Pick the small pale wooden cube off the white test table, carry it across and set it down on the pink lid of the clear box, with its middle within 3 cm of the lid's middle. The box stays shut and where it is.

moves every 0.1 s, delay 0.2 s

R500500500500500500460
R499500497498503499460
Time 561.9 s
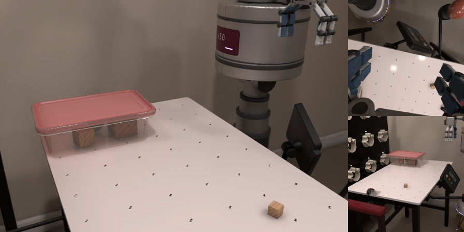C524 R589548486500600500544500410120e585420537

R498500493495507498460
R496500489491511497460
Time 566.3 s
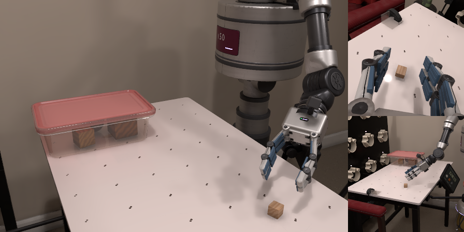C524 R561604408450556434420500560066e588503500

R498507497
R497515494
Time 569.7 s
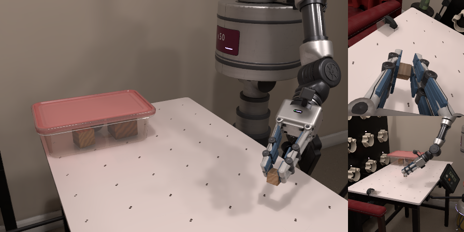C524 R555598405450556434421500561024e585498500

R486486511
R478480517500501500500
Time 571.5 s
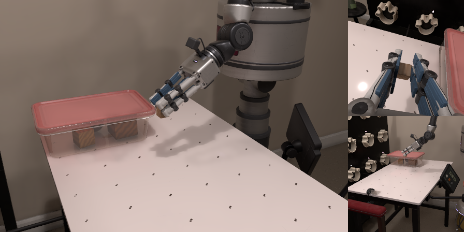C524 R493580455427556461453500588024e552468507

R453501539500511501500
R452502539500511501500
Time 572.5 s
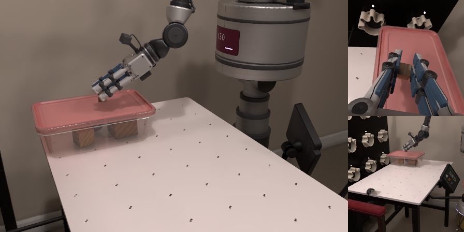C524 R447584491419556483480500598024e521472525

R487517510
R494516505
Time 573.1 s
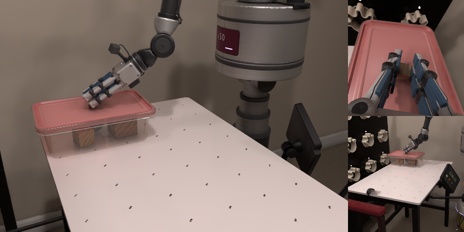C524 R441592496419556483480500598024e516480528

R500502500501500500519
hold
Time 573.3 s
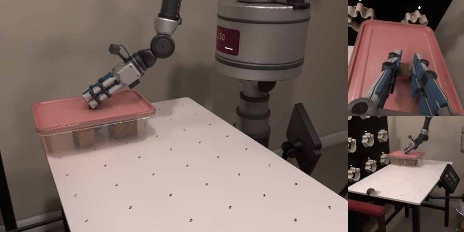C524 R441592496419556483480501598024e516480528

R500500500500500500500
R500499500
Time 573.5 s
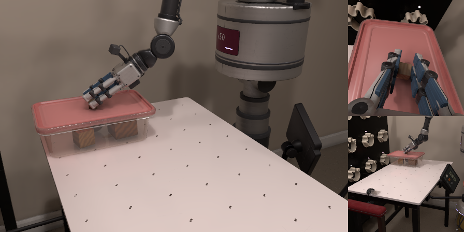C524 R441593496419556483480500598032e516481528

hold
hold
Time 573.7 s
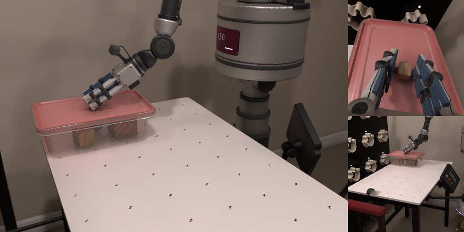C524 R441592496419556483480500598044e516480528

R501499500500500500523
R503491500
R507481501
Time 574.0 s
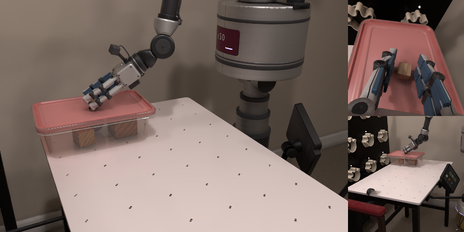C524 R441592496419556483480500598043e516480528

R512470502
R518464504
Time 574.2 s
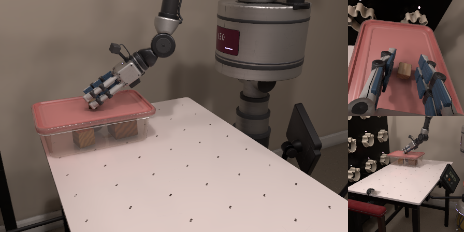C524 R442591496419556483480500598050e516479528

R522460504
R525460505
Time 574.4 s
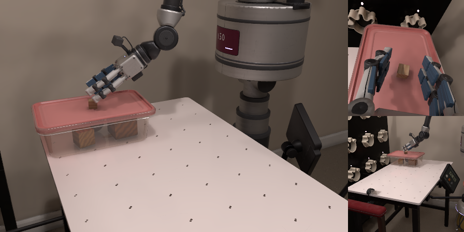C524 R445584497419556483480500598066e517474528

R524465505
R521472504
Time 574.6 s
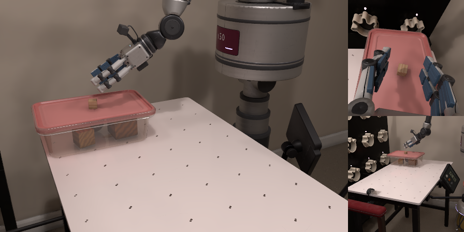C524 R449577497419556483480500598066e520466528

R513484503
R505493501
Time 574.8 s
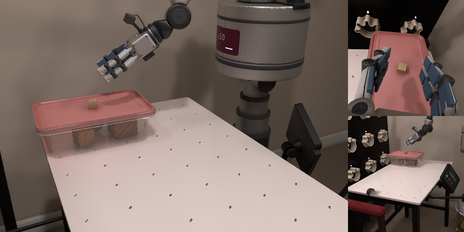C524 R455569499419556483480500598066e525455529

hold
hold
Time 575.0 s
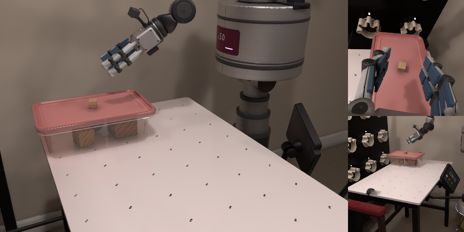C524 R456567499419556483480500598066e526454529

hold
hold
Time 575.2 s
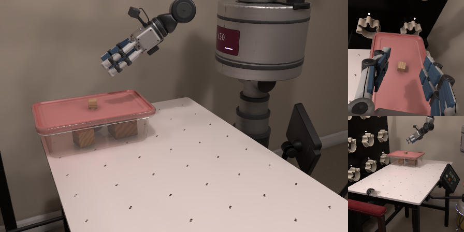C524 R456567499419556483480500598066e526454529

hold
hold
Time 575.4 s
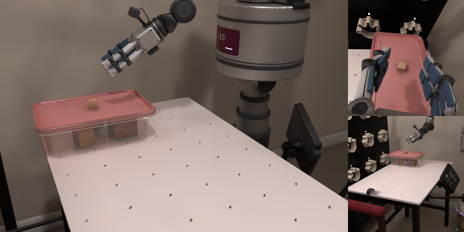C524 R456567499419556483480500598066e526454529

hold
hold
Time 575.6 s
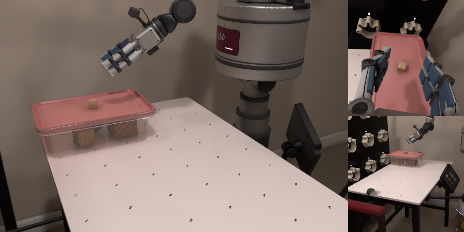C524 R456567499419556483480500598066e526454529

hold
hold
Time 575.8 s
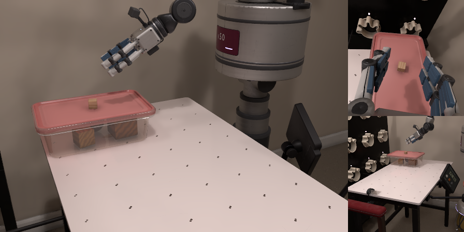C524 R456567499419556483480500598066e526454529

done
